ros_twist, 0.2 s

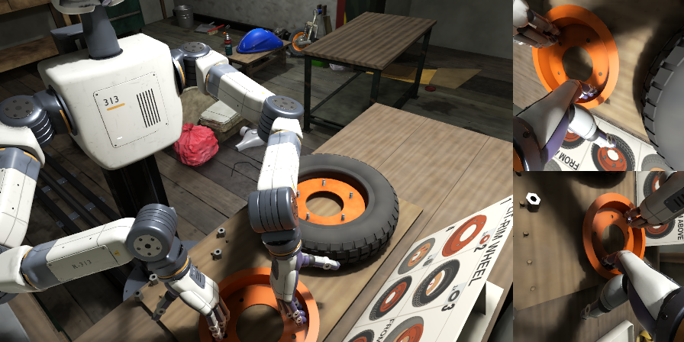R 568 -156 57, -6 -44 -89, 57 72 -40, 96, tips 15 -12 123, 21 104 125, 4 106 125, -12 107 122, -28 103 103. L 689 66 73, 42 60 -68, 14 70 70, 96, tips 15 12 123, 21 -104 125, 4 -107 126, -12 -107 122, -28 -104 103. Base. Camera 963 -256 700, -63 47 -62, 64 77 -7

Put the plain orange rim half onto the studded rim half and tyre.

right_twist: {linear: {x: -0.027, y: -0.043, z: -0.002}, angular: {x: 0.00, y: 0.00, z: 0.00}}
right_gripper: {position: 0.096}
right_thumb: {thumb_x: 0.000, thumb_y: 0.000, thumb_z: 0.000}
right_index: {index_x: 0.000, index_y: 0.000, index_z: 0.000}
right_middle: {middle_x: 0.000, middle_y: 0.000, middle_z: 0.000}
right_ring: {ring_x: 0.000, ring_y: 0.000, ring_z: 0.000}
right_little: {little_x: 0.000, little_y: 0.000, little_z: 0.000}
left_twist: {linear: {x: 0.022, y: 0.044, z: -0.001}, angular: {x: 0.00, y: 0.00, z: 0.00}}
left_gripper: {position: 0.096}
left_thumb: {thumb_x: 0.000, thumb_y: 0.000, thumb_z: 0.000}
left_index: {index_x: 0.000, index_y: 0.000, index_z: 0.000}
left_middle: {middle_x: 0.000, middle_y: 0.000, middle_z: 0.000}
left_ring: {ring_x: 0.000, ring_y: 0.000, ring_z: 0.000}
left_little: {little_x: 0.000, little_y: 0.000, little_z: 0.000}
cmd_vel: {linear: {x: 0.000, y: 0.000}, angular: {z: 0.00}}
